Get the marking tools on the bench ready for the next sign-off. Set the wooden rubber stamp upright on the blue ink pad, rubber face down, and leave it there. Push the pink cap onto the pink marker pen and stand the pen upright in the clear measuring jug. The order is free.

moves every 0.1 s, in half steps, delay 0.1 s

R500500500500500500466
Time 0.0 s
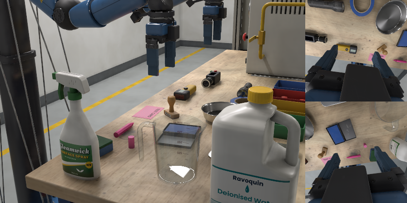C519 R504561503500600500454500411094e435524538 L553558599500600500454500411094e485523634

R500504513
R501512533499502498500
R503524556498504496500 L498498501
R506534577497506495500
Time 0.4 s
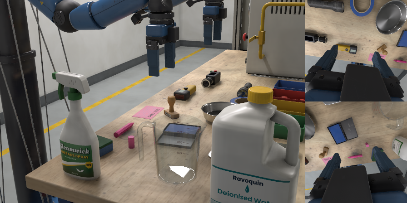C519 R504564510502600500453500412076e434528542 L553558599500600500454500411094e485523634

R508538590495508494500
R509540591495508494500
R509540591497506495500
R508540590497506495500
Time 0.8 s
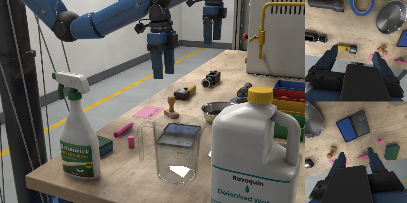C519 R507573530506600496448500414060e429537554 L553558599500600500454500411094e485523634

R509540587496508493500
R511538586496508493500
R512536588496506493500
R512538588496506493500
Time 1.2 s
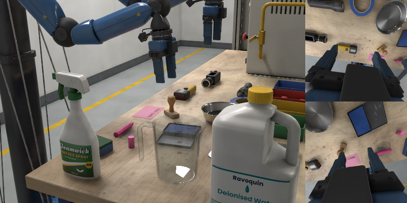C519 R509581549511599492443500418060e426542564 L553558599500600500454500411094e485523634

R511542581497506495500
R509546569498506496500
R509544545498504496500
R508536521
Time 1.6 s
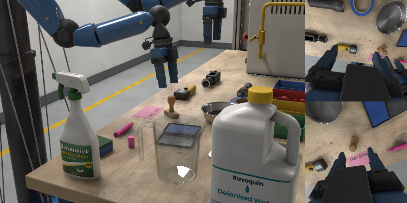C519 R511591564514598489440500420060e424543571 L553558599500600500455500411094e485523634

R505522506
R502508499
hold
hold
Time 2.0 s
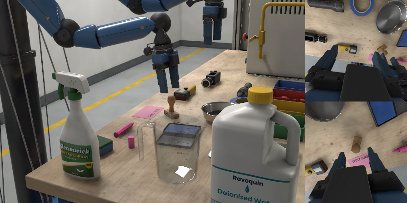C519 R512594565514598490440500420060e424543571 L553558599500600500454500411094e485523634

hold
hold
R501516502
R504534503
R504546500
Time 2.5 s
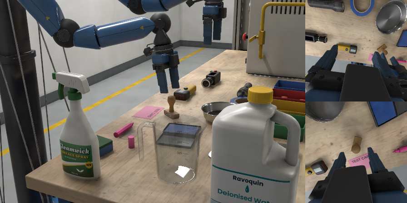C519 R512597565514598490440500420060e424543572 L553558599500600500454500411094e485523634

R505550497
R505542496
R503528496502500499460
R500514500502500499460
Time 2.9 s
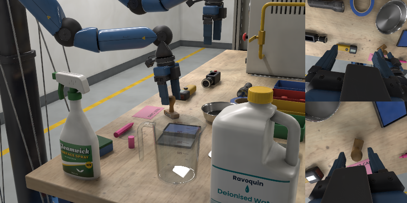C519 R514607564514598490440500420060e426542571 L553558599500600500454500411094e485523634

R498504501499500498460
hold
R498498501500500500460
R500498500500500500466
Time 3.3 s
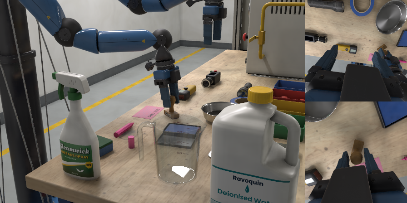C519 R513608564515598490440501420029e425542571 L553558599500600500454500411094e485523634

hold
hold
R500496500
R500482500
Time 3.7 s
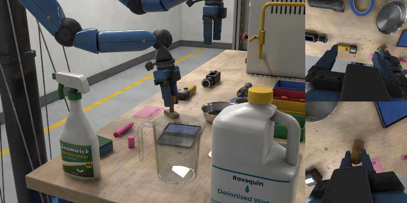C519 R513608564515598490440501420028e425542571 L553558599500600500454500411094e485523634

R500464500
R496450502
R495444503
R496452502
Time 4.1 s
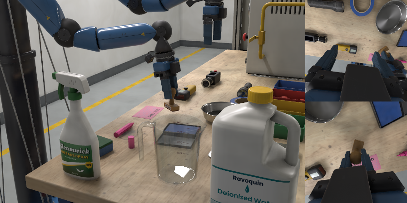C519 R513598565515598490440501420028e424543571 L553558599500600500454500411094e485523634

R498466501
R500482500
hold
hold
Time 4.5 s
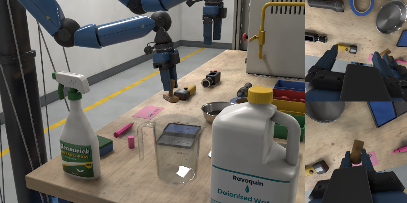C519 R513593565514598490440500420028e425543571 L553558599500600500454500411094e485523634

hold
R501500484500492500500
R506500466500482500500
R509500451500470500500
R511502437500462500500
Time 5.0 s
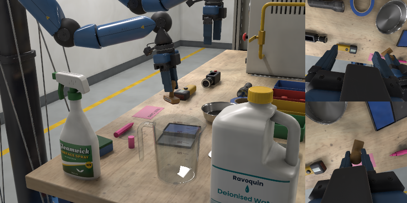C519 R514593560515598491448500414028e426542568 L553558599500600500454500411094e485523634

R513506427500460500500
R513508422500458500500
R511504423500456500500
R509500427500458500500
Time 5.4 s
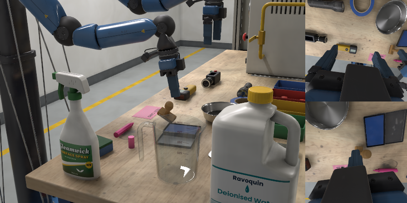C519 R517595543517598497478501402000e429538559 L553558599500600500454500411094e485523634

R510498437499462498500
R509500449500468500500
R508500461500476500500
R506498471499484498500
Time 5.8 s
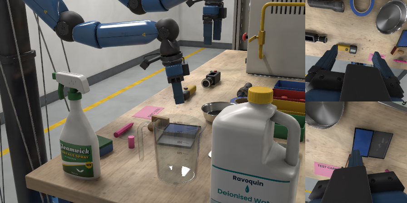C519 R519595530517598502505501400000e433533552 L553558599500600500454500411094e485523634

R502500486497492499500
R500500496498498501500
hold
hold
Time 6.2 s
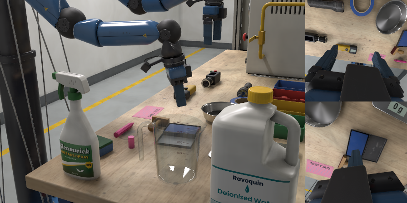C519 R520595527517598502511500401000e434532551 L553558599500600500454500411094e485523634

R495500503505510502540
R487502502510522506540
R480504496516534510540
R476506496520542513540
